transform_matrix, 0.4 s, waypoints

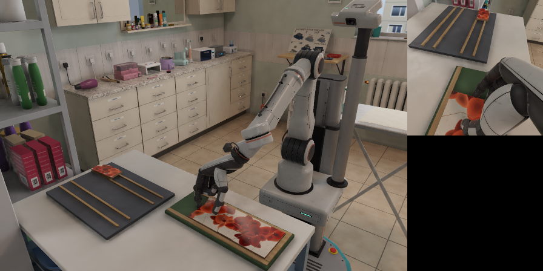R 551 -121 42, 47 9 -88, -14 -97 -18, 33, tips 21 29 177, 21 105 178, 9 61 105, -14 57 93, -30 56 85. Base. Camera 1244 388 686, -73 -55 -41, -59 81 -2
matrix: 0.871 -0.144 0.469 0.551 -0.210 -0.973 0.092 -0.121 0.444 -0.179 -0.878 0.042; gripper: 0.033; thumb: 0.021 0.029 0.177; index: 0.021 0.105 0.178; middle: 0.009 0.061 0.105; ring: -0.014 0.057 0.093; little: -0.030 0.056 0.085
base: 0.000 0.000 0.000

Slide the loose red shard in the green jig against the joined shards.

matrix: 0.871 -0.142 0.470 0.551 -0.210 -0.973 0.096 -0.127 0.444 -0.182 -0.878 0.048; gripper: 0.030; thumb: 0.022 0.029 0.176; index: 0.021 0.101 0.177; middle: 0.008 0.062 0.105
